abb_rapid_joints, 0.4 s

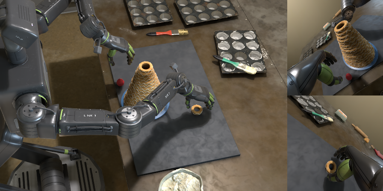R joints 85 15 -97 57 59 -55 55, 689 -86 851, 2 0 -100, 100 -1 2, 63, tips 15 8 125, 21 86 125, 4 87 125, -13 87 122, -28 89 109. L joints 96 46 -87 135 60 -88 84, 406 116 970, 3 -1 -100, -99 10 -3, 52, tips 15 -12 125, 21 -80 126, 4 -80 126, -12 -80 122, -26 -83 111. Torso joints 363. Base. Camera 202 -1134 2288, 15 62 -77, 97 -23 0
T_ROB_R: MoveAbsJ [85.0,14.9,-96.5,57.1,59.0,-54.9,55.1], vmax, fine, tool0;
T_ROB_R: g_MoveTo 63.4;
T_ROB_R: Set_thumb [14.9,7.8,124.5];
T_ROB_R: Set_index [21.3,85.8,125.1];
T_ROB_R: Set_middle [4.2,86.6,125.3];
T_ROB_R: Set_ring [-12.8,87.4,121.6];
T_ROB_R: Set_little [-27.8,88.8,109.2];
T_ROB_L: MoveAbsJ [96.2,46.3,-86.6,135.4,60.0,-87.8,83.6], vmax, fine, tool0;
T_ROB_L: g_MoveTo 52.4;
T_ROB_L: Set_thumb [15.3,-12.5,124.8];
T_ROB_L: Set_index [21.2,-79.8,125.8];
T_ROB_L: Set_middle [3.9,-79.9,125.9];
T_ROB_L: Set_ring [-12.0,-80.3,121.7];
T_ROB_L: Set_little [-26.5,-82.6,110.9];
Set_torso [362.9];
Set_base [0.0,0.0,0.0];

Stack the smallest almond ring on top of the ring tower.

T_ROB_R: Set_thumb [15.0,7.5,124.5];
T_ROB_R: Set_index [21.3,86.0,125.1];
T_ROB_R: Set_middle [4.1,86.7,125.3];
T_ROB_R: Set_ring [-12.8,87.2,121.6];
T_ROB_R: Set_little [-27.8,88.7,109.2];
T_ROB_L: MoveAbsJ [85.1,48.6,-93.5,136.8,43.9,-83.3,85.9], vmax, fine, tool0;
T_ROB_L: g_MoveTo 49.8;
T_ROB_L: Set_thumb [15.3,-14.3,124.8];
T_ROB_L: Set_index [21.2,-79.9,125.3];
T_ROB_L: Set_middle [3.9,-79.6,124.9];
T_ROB_L: Set_ring [-12.1,-80.1,121.7];
T_ROB_L: Set_little [-27.7,-81.7,108.9];
Set_base [-0.2,0.0,0.0];
